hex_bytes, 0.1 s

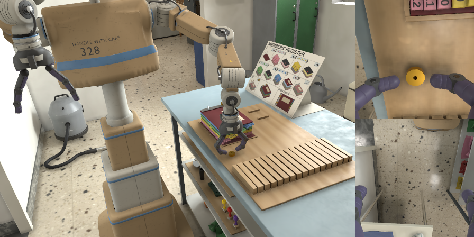R -381 284 718, 0 100 0, 94 0 35, 126, tips 0 -74 146, 0 74 147. L 143 658 946, 0 100 0, 95 1 32, 36, tips 0 27 130, 0 -26 130. Base. Camera 679, -5 46 89, 99 10 0

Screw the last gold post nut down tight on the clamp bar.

8008008008008008000008008008008008008007FF7FE838800800800B5F800800800800800800800800800
